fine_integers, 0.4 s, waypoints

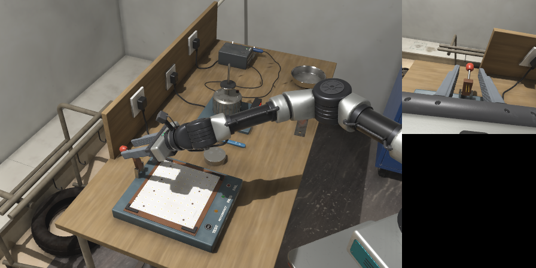R 632 543 143, 61 60 -52, 70 -71 1, 48. Camera -278 692 966, 70 -29 -65, -38 -93 1
63211,54337,14349,-22683,-9392,-12866,4788

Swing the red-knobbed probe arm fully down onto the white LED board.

65352,56097,13031,-22434,-9296,-13030,4528
